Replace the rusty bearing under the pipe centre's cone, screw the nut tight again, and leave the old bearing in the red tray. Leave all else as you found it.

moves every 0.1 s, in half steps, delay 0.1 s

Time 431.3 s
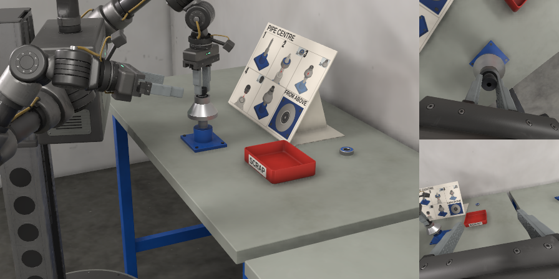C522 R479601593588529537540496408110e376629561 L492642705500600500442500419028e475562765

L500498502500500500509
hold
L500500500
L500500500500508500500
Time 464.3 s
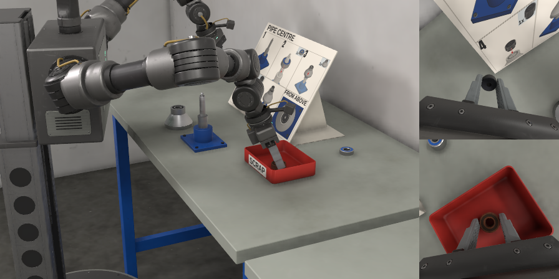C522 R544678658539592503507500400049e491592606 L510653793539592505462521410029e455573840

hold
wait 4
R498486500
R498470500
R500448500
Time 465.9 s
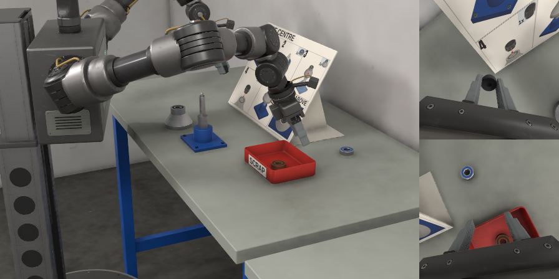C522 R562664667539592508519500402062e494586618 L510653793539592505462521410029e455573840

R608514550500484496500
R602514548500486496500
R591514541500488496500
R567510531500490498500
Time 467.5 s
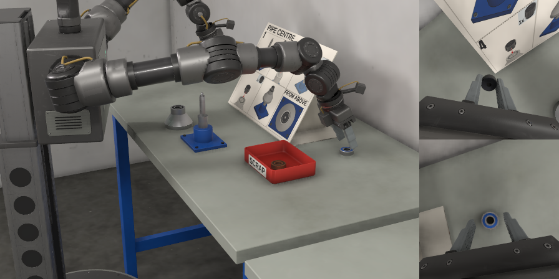C522 R593676682539591514534500406058e505607656 L510653793539592505462521410029e455573840

R500518500
hold
hold
R500498500500500500472
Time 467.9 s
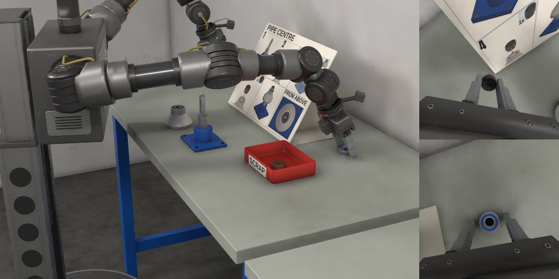C522 R593679682539591514534500406058e505609656 L510653793539592505462521410029e455573840

hold
hold
hold
hold
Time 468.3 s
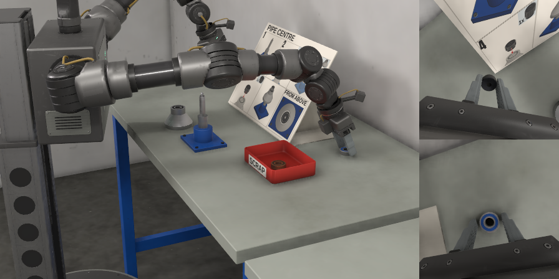C522 R594679682539591514534500406042e505609657 L510653793539592505462521410029e455573840

hold
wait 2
R500486500
R498470500500498500500
R496438502500494498500
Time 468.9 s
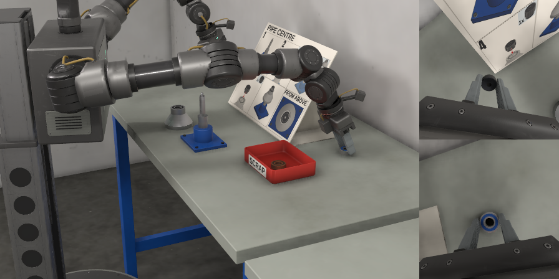C522 R594678682539591514534500406039e505608657 L510653793539592505462521410029e455573840

R492412501500488498500
R484392502500486500500
R473386505500484502500
R459388512500482502500
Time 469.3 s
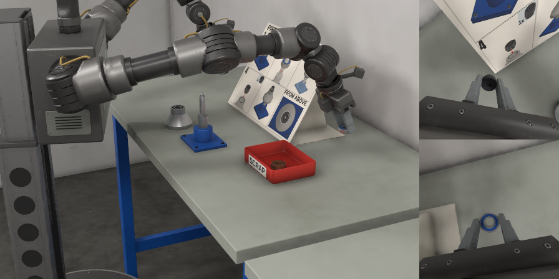C522 R591660683538591517542500409039e503598655 L510653793539592505462521410029e455573840

R444394515500480500500
R428404517500478500500
R414416518500478500500
R401436523500480502500
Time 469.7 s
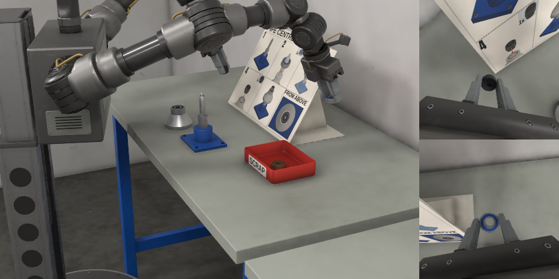C522 R580640686536591522554499416039e497581646 L510653793539592505462521410029e455573840

R391452526502480502500e459442428
R385468527502480502500
R381480527500482502500
R379492527500484502500
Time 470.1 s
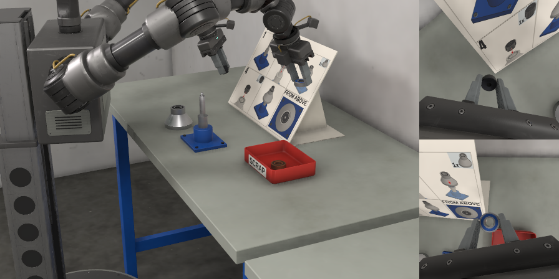C522 R555630692532591527566499425039e488568629 L510653793539592505462521410029e455573840

R381500527500484502500
R381506529502484502500
R381508529500484502500
R381508527500486502500e480486478
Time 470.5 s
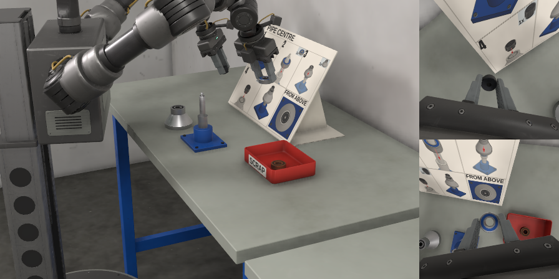C522 R531631697529591530573499432039e483565620 L510653793539592505462521410029e455573840

R377508528500486502500e479482486
R377510528502486502500e483482492
R381510527500486502500e486482501
R389518526500486502500e491486507
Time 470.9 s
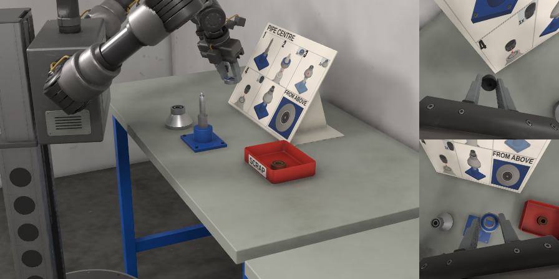C522 R507632702526591533579499439039e479561619 L510653793539592505462521410029e455573840

R401524525500486502500e497490514
R432528518502488502500e503498512
R463528509502492502500e509506507
R488518503e510510503
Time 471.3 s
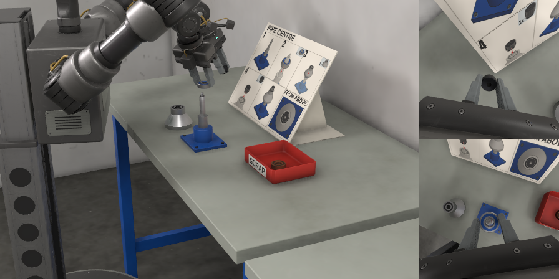C522 R494637706523591535584500445039e479560621 L510653793539592505462521410029e455573840

R496508500500498500500
hold
hold
hold
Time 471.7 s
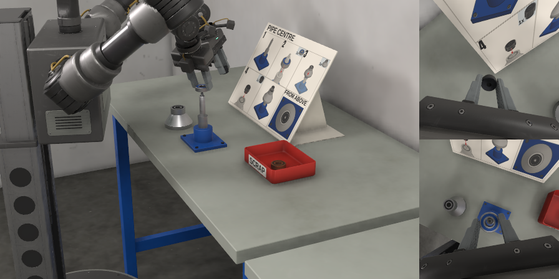C522 R493638706522591535584500446039e480561621 L510653793539592505462521410029e455573840

R500508500
R500516500
R500522502
R498520502
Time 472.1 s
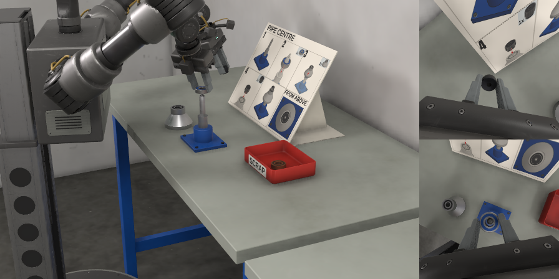C522 R493640706523591535584500446039e481562621 L510653793539592505462521410029e455573840

R498522500
R500524498
R500530498
R500538500
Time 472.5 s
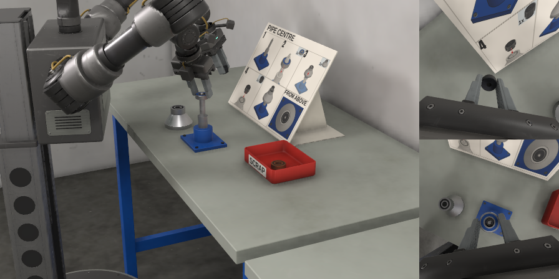C522 R493645706523591535584500446039e483564623 L510653793539592505462521410029e455573840

R500540500
R500540500
R500536500
R500532500
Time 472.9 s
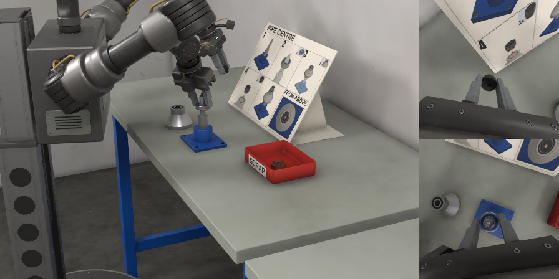C522 R493654706523591535584500446039e488570625 L510653793539592505462521410029e455573840

R498524500e509510507
R498518500e505506507
Re502504504
R500504500
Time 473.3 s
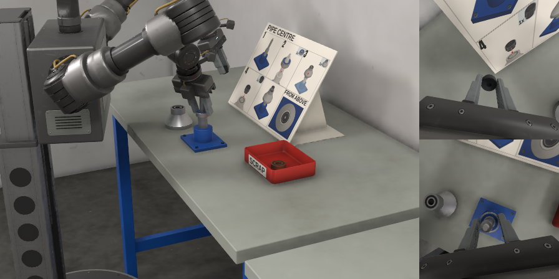C522 R493658706523591535584500446039e490572626 L510653793539592505462521410029e455573840

hold
hold
R500502500500500500517
R500500500
hold
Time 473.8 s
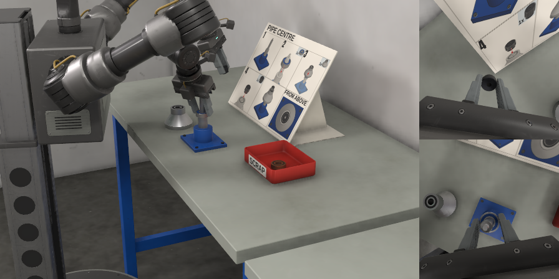C522 R493658706523591535584500446044e490572626 L510653793539592505462521410029e455573840

R500496500
R500484500
R500470500
R498448500
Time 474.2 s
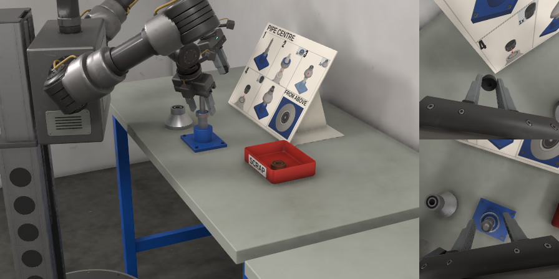C522 R493656706523591535584500446056e489572626 L510653793539592505462521410029e455573840

R498430502500500502510
R493416511498500502500e458442498
R485414527496500502500
R471436553496502502500
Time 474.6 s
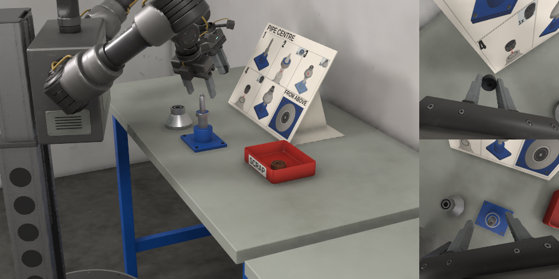C522 R492642707522591535584500446066e483564623 L510653793539592505462521410029e455573840

R459472576496502504500
R451510590496500504500
R449534594496500504500
R449552594e504502631
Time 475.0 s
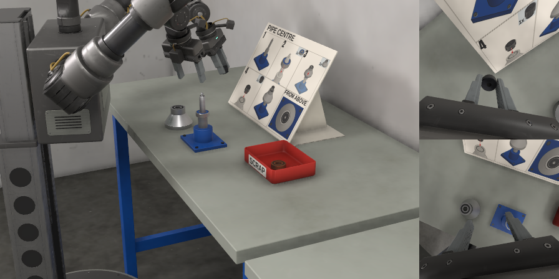C522 R484638722520593531584500446066e480555639 L510653793539592505462521410029e455573840

R451562588498502502500
R459568572498502502500
R466570557498500502500
R481560534
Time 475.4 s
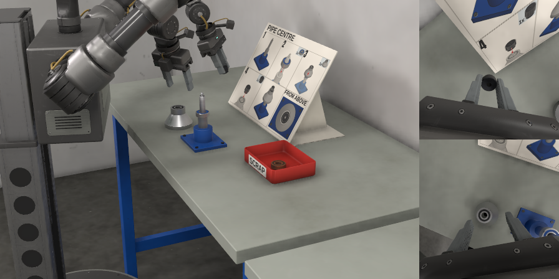C522 R474650739519594529583500445066e481558664 L510653793539592505462521410029e455573840

R493542515500500500500
R498520502
hold
hold
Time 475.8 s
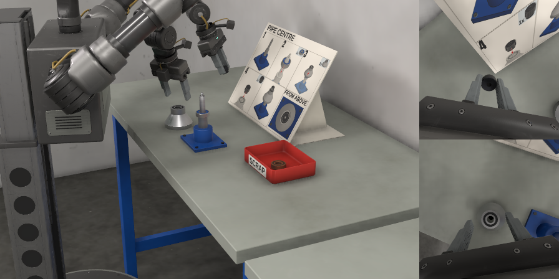C522 R473658742519594528583500445066e483563674 L510653793539592505462521410029e455573840

R500500500
hold
R500506500500500500497
R500516500
R500532500
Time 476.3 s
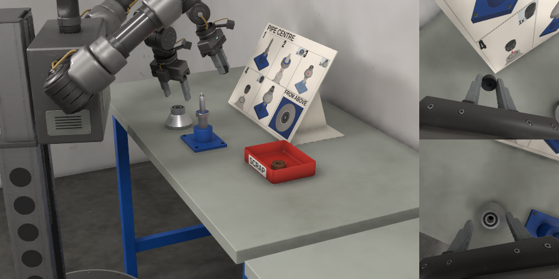C522 R473659742519594528583500445063e483563674 L510653793539592505462521410029e455573840

R500544500
R500548502
R500540500
R498524500
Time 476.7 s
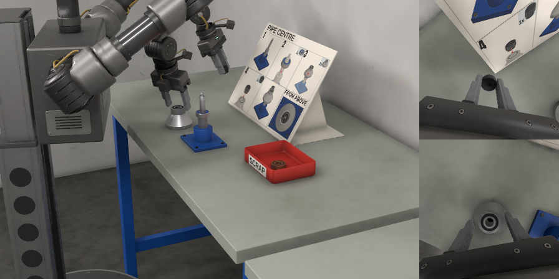C522 R473668743519594528583500445063e486570678 L510653793539592505462521410029e455573840

hold
R500502500
hold
R500500500500500500472
hold
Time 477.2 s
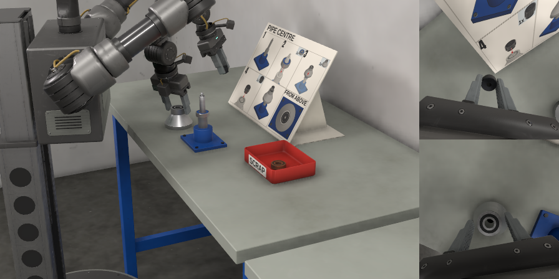C522 R473669742519594528583500445063e487571679 L510653793539592505462521410029e455573840

hold
hold
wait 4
R500488500
R500474500
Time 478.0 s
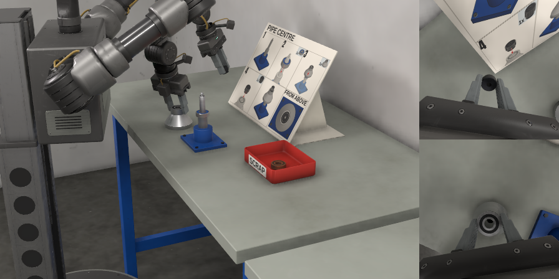C522 R473669742519594528583500445045e487571679 L510653793539592505462521410029e455573840

R500444498e480458474
R500416496e472440461
R503390488e467434447
R508384481e470438435
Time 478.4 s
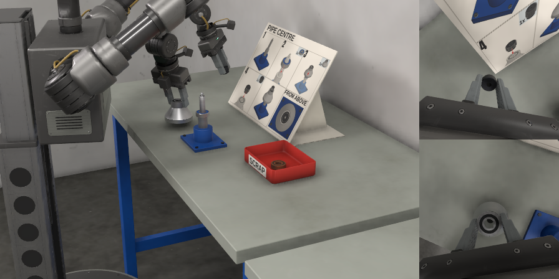C522 R473662742518594528583500445045e484565675 L510653793539592505462521410029e455573840

R515388471e469442425
R522396462502498500500e472452417
R527404448e474460411
R532412437e477470405
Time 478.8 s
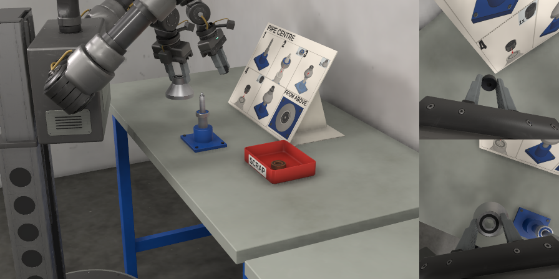C522 R476639736518595528584500446045e478553657 L510653793539592505462521410029e455573840

R539426425e481482402
R544438420e482490398
R546450414502500498500e484498398
R547462412e485504404
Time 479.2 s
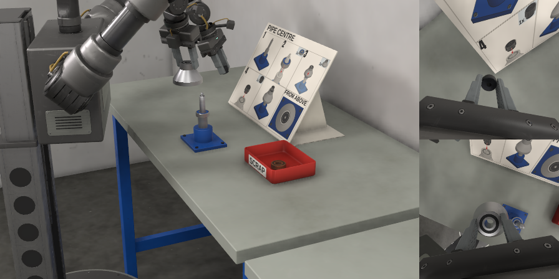C522 R484627721518594528584500446045e475551637 L510653793539592505462521410029e455573840

R539482423e492512419
R532502437e500520438
R518516464500498500500e505518464
R507516485e506512484
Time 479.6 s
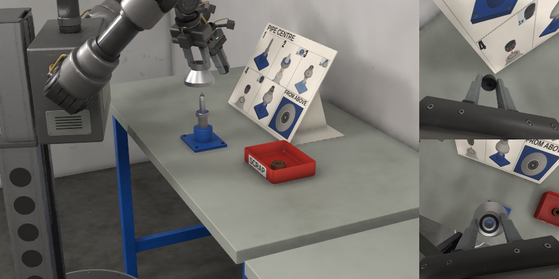C522 R492626707518594528584500446045e475554624 L510653793539592505462521410029e455573840

R498508498e502504496
Re500500498
hold
hold
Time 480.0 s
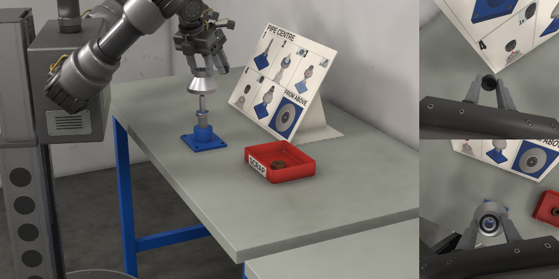C522 R493629706517594528585500447045e476555624 L510653793539592505462521410029e455573840

hold
hold
hold
R496490500
hold
